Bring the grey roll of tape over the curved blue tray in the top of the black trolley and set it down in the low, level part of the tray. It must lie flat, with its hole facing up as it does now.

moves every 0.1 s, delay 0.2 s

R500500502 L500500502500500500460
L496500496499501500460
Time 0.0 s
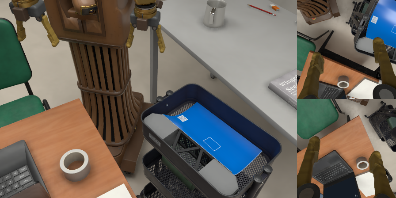C546 R417621435500600500597500475100e358565484 L500637448500600501597500475100e490526503

L490502487499503501460
L481504476498506501463
L474506467498508502500
R500499502 L468508460497510502500
L465509455496511502500
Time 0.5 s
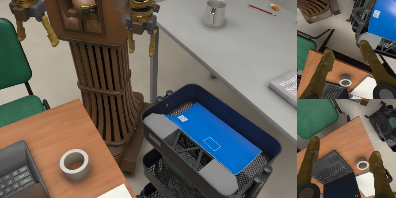C546 R417621434500600500597500475100e358565484 L494638441499600500595501469053e489528497

L463509453496511502500
L462509452496511503500
L462509452496511503500
L462510452495511503500
L462510452495511503500
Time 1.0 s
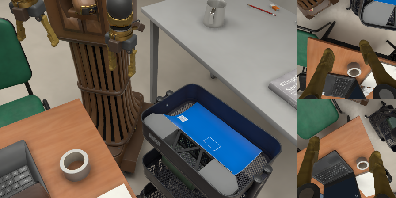C546 R417621435500600500597500475100e358565484 L478642420496600496589502454053e485535482

L462510453495511503500e483538454
L462510453496511503500
L462511453496511503500
L463513453496511502500
L464517454495512502500
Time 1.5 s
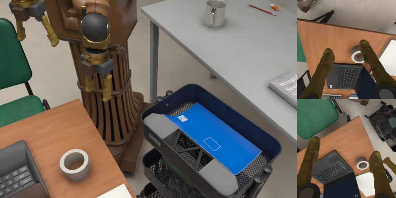C546 R417621435500600500597500475100e358564484 L461647398491599492580502440053e479547467

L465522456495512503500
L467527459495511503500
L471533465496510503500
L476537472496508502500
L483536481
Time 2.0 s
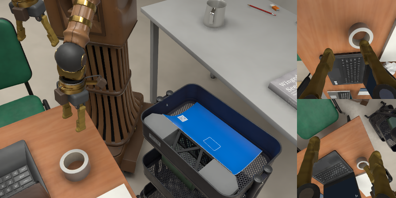C546 R417621435500600500597500475100e358564484 L445658378486598489568501427053e474567453

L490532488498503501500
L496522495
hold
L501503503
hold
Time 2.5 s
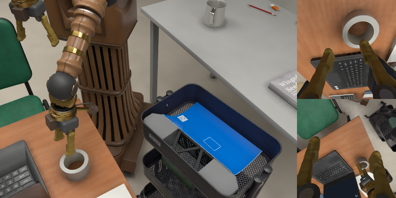C546 R417621434500600500597500475100e358565484 L440671371484598488564501423053e472582447

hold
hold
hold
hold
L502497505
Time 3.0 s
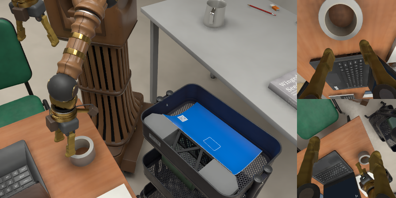C546 R417621435500600500597500475100e358565484 L440671371484598487564501423053e472582447

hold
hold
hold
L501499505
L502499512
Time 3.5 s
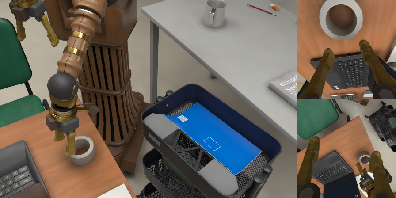C546 R417621435500600500597500475100e358565484 L440670372484598487564501423053e472582447

L504499522499499500500
L506503531
L506510535
L505522528
L503531518
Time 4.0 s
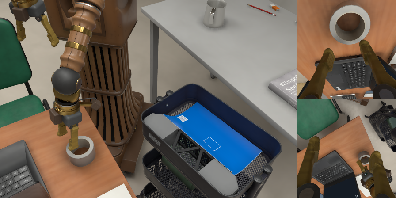C546 R417621435500600500597500475100e358565484 L442672380484598486565500424053e473573450

L502535509
L501532505
L501524503
L501516502499500500500
hold
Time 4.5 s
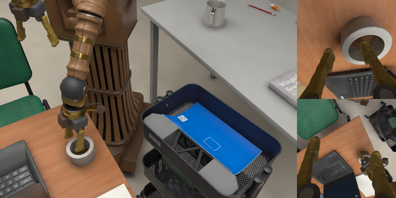C546 R417621435500600500597500475100e358565484 L442686384484598487565500424053e472579448

hold
hold
L501499503500500500460
L501499502500500500460
L501499502500500500460
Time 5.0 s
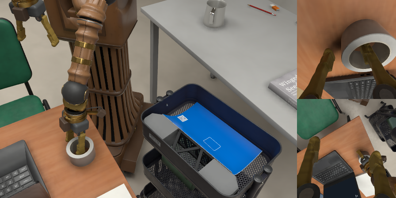C546 R417621435500600500597500475100e358565484 L442688384484598486565500424053e472581447

L501499502500500500460
L501499503500500500476
hold
hold
hold
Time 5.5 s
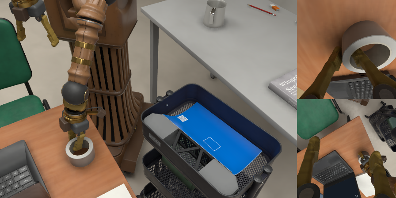C546 R417621435500600500597500475100e358565484 L442688384484598486565500424012e472581447

L501497502
L501490502
L501480502
L501467502
L503458503
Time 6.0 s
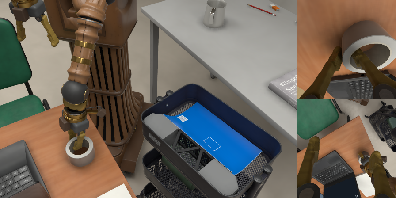C546 R417621434500600500597500475100e358565484 L442686384484598486565500424012e472579448

L507457503e501488505
L510462504
L508476504
L505488503
hold
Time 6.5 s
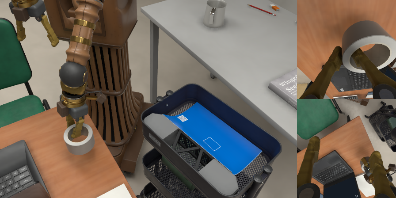C546 R417621435500600500597500475100e358565484 L445670385484598486565500424012e474567453

hold
hold
L514498506
L529498511
L546498516
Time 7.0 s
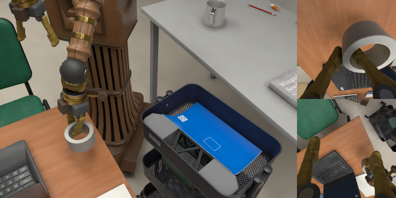C546 R417621435500600500597500475100e358565484 L446669385484598486565500424012e475566453

L556499519
L562499521
L564499522
L564498523
L565498522
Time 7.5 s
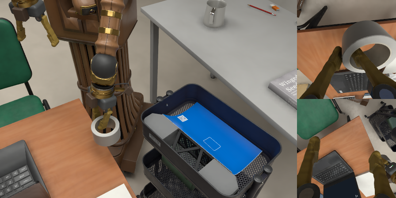C546 R417621435500600500597500475100e358565484 L470669392484598486565500424012e492558454

L564499522
L564499522
L564499522
L564498522
L565498522
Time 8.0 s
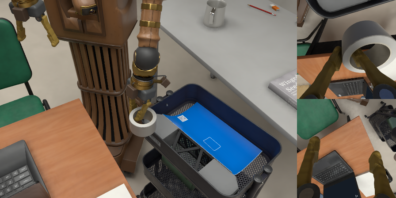C546 R417621435500600500597500475100e358565484 L498669401484598486565500424012e514554458

L565499522
L564499523e535510508
L564500522e533511509
L564501522e532513509
L565504521e532517508
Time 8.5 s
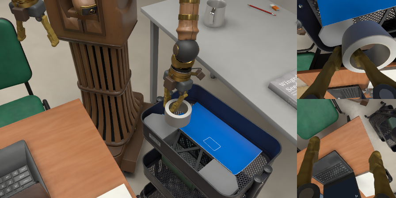C546 R417621435500600500597500475100e358565484 L526669410483598486565500424012e534554467

L564508522e532520507
L562514521e531525505
L556524519e529532499
L548535517e526540493
L532547512e519546484
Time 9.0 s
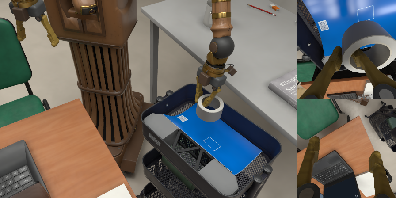C546 R417621435500600500597500475100e358565484 L553675419483598486565500424012e552561475

L517555507e512551477
L506554503e506550474
L502548502e502546476
L500538502e500539480
L499530502e498533483
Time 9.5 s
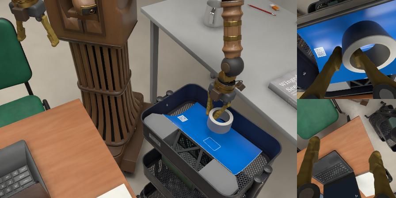C546 R417621434500600500597500475100e358565484 L561698421484598487565501424012e560579471

L499519502e496524486
L500511502e494517487
hold
hold
hold
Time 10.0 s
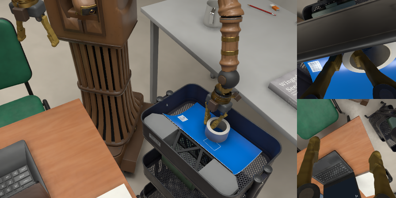C546 R417621435500600500597500475100e358565484 L561707422484598486565500424012e561587469

L500499501500500500540
L500499501500500500540
L500499502500500500540
L501498502
hold
hold
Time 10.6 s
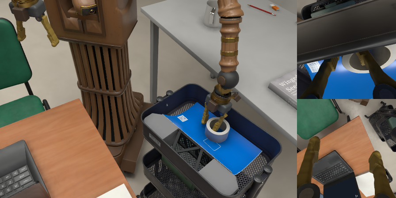C546 R417621435500600500597500475100e358565484 L561708421484598486565500424052e561588469

L501496502
L501489502
L501479502
L501467502
L501457502
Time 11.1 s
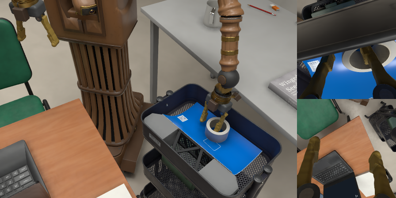C546 R417621435500600500597500475100e358565484 L561705421484598486565500424053e561585470

L501450502
L500447502500500500540
L500446502500500500540
L501447502501500500540
L501453501501500500536
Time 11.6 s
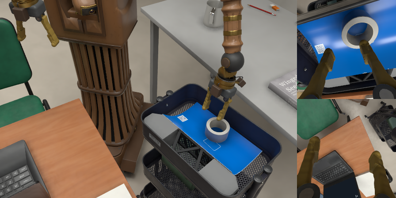C546 R417621435500600500597500475100e358565484 L561685421484598485565499424064e558569475

L501461501
L501476502
L501488502
hold
hold
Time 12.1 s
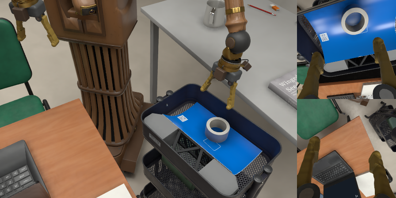C546 R417621435500600500597500475100e358565484 L561670421484598486565500424100e554559480

hold
hold
hold
hold
hold
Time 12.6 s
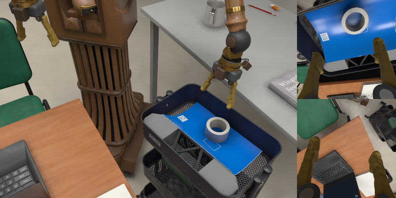C546 R417621435500600500597500475100e358565484 L561670421484598486565500424100e554559480

hold
hold
hold
hold
hold
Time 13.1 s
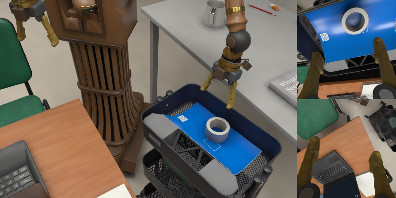C546 R417621435500600500597500475100e358565484 L561670421484598486565500424100e554559480

done
